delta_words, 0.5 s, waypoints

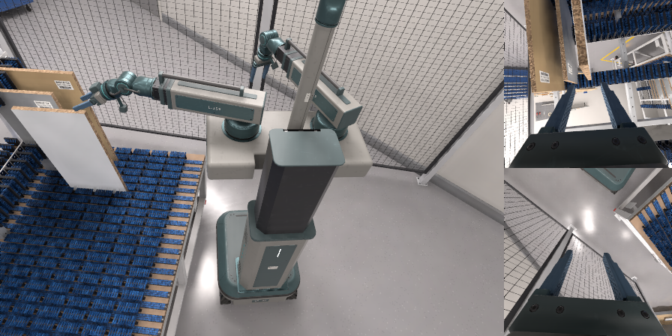R 133 993 1334, -9 98 15, -87 0 -50, 60. L -559 887 943, -84 54 8, -12 -4 -99, 50. Camera 2076, 8 79 61, 99 -10 0

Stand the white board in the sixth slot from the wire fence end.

R right 0 L right 25 down 32 near 3 tipaway 1 ccw 1 tipright 10 open 6
